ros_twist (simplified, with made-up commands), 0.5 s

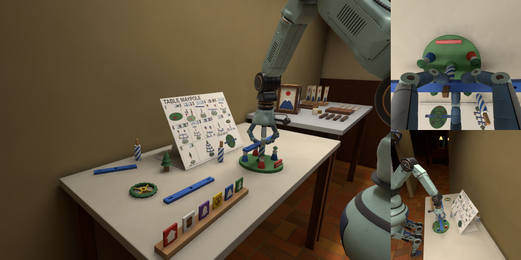R 392 -240 91, 0 -3 -100, 53 85 -3, 27, tips 0 -22 131, 18 8 131, -20 11 132. Base. Camera -11 609 393, 65 -72 -26, -74 -68 2

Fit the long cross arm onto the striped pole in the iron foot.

twist: {linear: {x: 0.000, y: 0.000, z: 0.000}, angular: {x: 0.00, y: 0.00, z: 0.00}}
gripper: {position: 0.042}
thumb: {thumb_x: 0.000, thumb_y: -0.019, thumb_z: 0.004}
index: {index_x: 0.026, index_y: 0.009, index_z: 0.005}
middle: {middle_x: -0.021, middle_y: 0.014, middle_z: 0.005}
cmd_vel: {linear: {x: 0.000, y: 0.000}, angular: {z: 0.000}}
